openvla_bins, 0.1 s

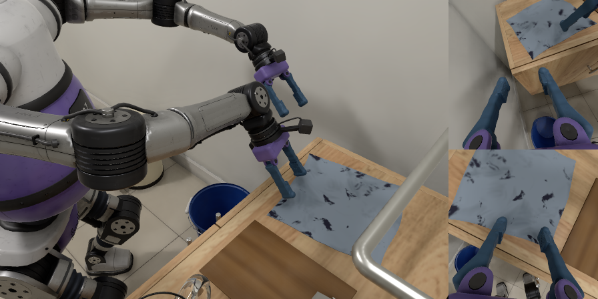R 151 69 808, 50 79 36, -46 60 -65, 59. L 177 -115 958, 51 86 -4, -77 44 -47, 56. Camera 1429, -4 -76 -65

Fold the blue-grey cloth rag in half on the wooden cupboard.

120 132 118 123 128 116 81 135 140 119 128 127 128 65
